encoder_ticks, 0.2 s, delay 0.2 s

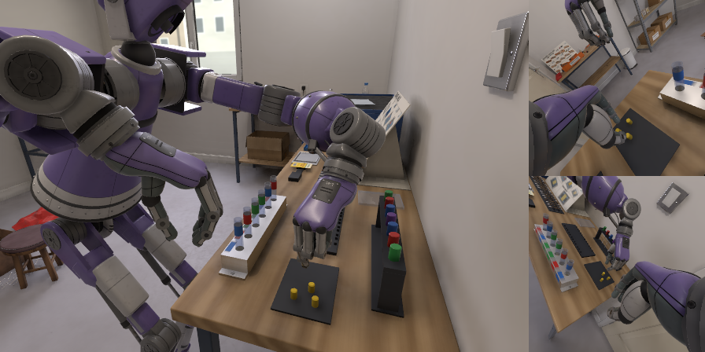R joints 97 101 -61 138 -88 54 -171, 376 -286 984, 0 0 -100, 87 50 0, 19, tips 15 30 125, 21 64 125, 4 64 125, -12 64 122. L joints 109 -2 -82 51 109 -72 -64, 525 -152 879, -1 0 -100, 36 93 0, 9, tips 15 -30 124, 15 -64 126, 7 -43 74, -10 -41 66. Torso joints 380. Base. Camera 588 -564 1190, -31 88 -37, 95 32 -2
3155,3202,1353,3615,1046,2666,107,19,15,30,125,21,64,125,4,64,125,-12,64,122,3283,2020,1119,2624,3285,1233,1319,9,15,-30,124,15,-64,126,7,-43,74,-10,-41,66,380,0,0,2048

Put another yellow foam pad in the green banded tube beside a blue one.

3155,3203,1352,3615,1047,2665,106,19,15,29,125,21,64,125,4,64,125,-12,64,122,3269,2000,1120,2585,3274,1248,1297,9,15,-30,124,15,-64,126,7,-44,74,-10,-41,66,380,0,0,2048
